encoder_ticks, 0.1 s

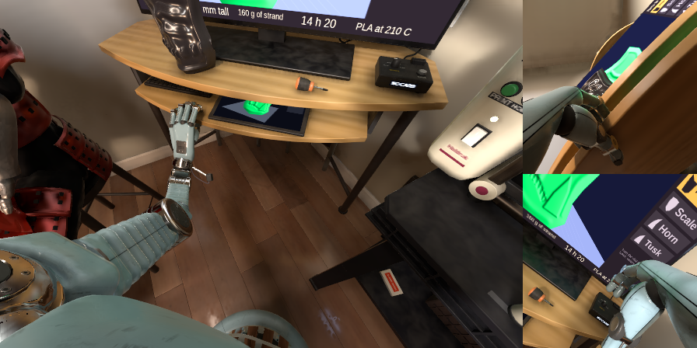R joints 113 57 -48 104 -111 103 -115, 591 -62 401, 0 0 -100, 100 0 0, 108, tips 16 23 126, 25 155 127, 7 155 127, -11 156 122, -28 156 103. L joints 41 13 62 31 134 -72 -154, 672 410 -14, 96 13 -25, -25 -3 -97, 26, tips 16 -68 127, 25 -110 127, 7 -111 127, -11 -110 122, -28 -107 106. Torso joints 255. Head 18 53. Camera 177 24 458, 56 18 -81, 31 -95 0
3331,2697,1496,3228,791,3214,742,108,16,23,126,25,155,127,7,155,127,-11,156,122,-28,156,103,2514,2199,2748,2396,3576,1228,301,26,16,-68,127,25,-110,127,7,-111,127,-11,-110,122,-28,-107,106,255,2250,2655

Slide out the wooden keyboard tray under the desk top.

3334,2701,1501,3241,796,3221,750,108,16,23,126,25,155,127,7,155,127,-11,156,122,-28,156,103,2482,2161,2738,2497,3564,1276,349,12,17,-82,124,24,-99,125,6,-102,126,-11,-108,121,-28,-106,106,255,2250,2655
